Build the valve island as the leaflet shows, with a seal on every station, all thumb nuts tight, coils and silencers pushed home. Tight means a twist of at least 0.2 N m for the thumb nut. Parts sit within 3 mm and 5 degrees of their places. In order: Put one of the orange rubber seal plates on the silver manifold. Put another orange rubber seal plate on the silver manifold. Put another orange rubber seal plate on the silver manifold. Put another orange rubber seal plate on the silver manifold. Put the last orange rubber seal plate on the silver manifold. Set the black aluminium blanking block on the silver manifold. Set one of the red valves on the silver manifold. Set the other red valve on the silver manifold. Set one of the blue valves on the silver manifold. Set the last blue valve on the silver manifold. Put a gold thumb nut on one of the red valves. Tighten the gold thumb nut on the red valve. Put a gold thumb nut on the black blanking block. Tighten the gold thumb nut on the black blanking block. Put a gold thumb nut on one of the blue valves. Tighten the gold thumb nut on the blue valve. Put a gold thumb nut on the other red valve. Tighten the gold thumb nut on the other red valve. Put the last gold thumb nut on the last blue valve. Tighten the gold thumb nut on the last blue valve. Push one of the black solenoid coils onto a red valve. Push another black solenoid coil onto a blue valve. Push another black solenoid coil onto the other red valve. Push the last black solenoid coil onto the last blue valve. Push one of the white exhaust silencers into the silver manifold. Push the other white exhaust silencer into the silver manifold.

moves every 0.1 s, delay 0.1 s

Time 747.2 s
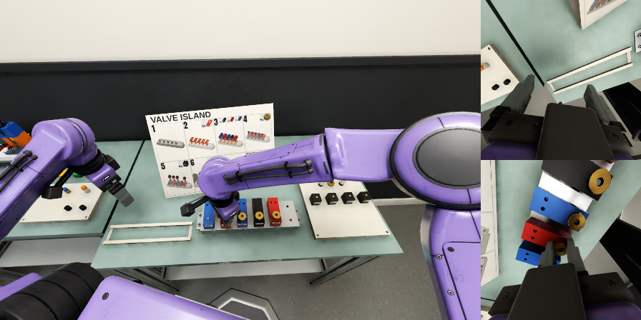C549 R486634310501600500558499418023e552536283 L406617322500600501583501444091e368593254 E514549

hold
hold
hold
hold
hold
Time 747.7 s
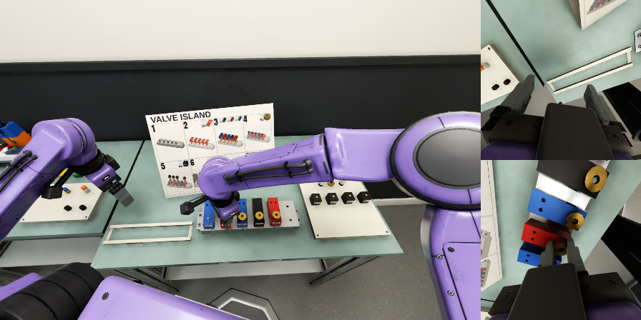C549 R486634310501600500556499417023e552536283 L406616322500600501583501444091e368593254 E514549

R500498500
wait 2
R500498500500504500500
R500498500500508500500
R500498500500512500500
R500498500500513500500
hold
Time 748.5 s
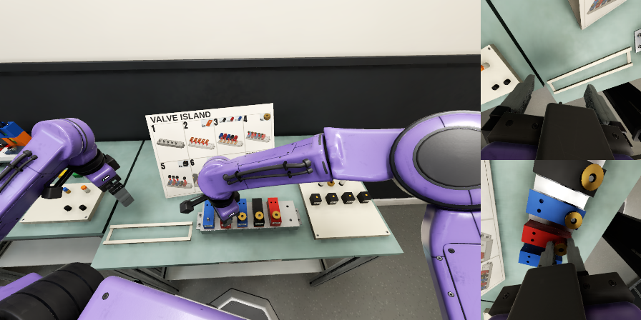C549 R486634310501600500549499413023e551535282 L406616322500600501583501444091e368593254 E514549

hold
hold
hold
R500498500500506500500
